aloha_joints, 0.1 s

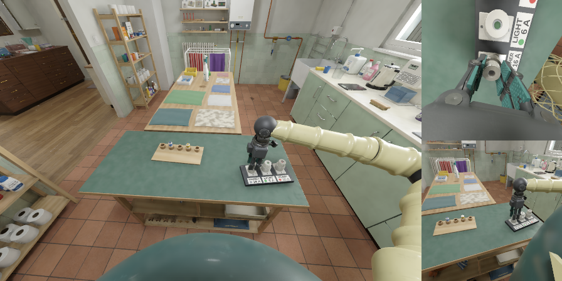R joints 84 55 93 127 -93 -91 164, 582 -181 83, 0 -1 -100, -100 4 0, 31. Torso joints 641. Camera 133 4 645, 73 5 -68, 6 -100 0
[1.471, 0.954, 1.631, 2.213, -1.630, -1.595, 2.864, 0.28, 0.641]

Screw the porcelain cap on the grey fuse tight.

[1.471, 0.953, 1.631, 2.213, -1.630, -1.594, 2.863, 0.40, 0.641]
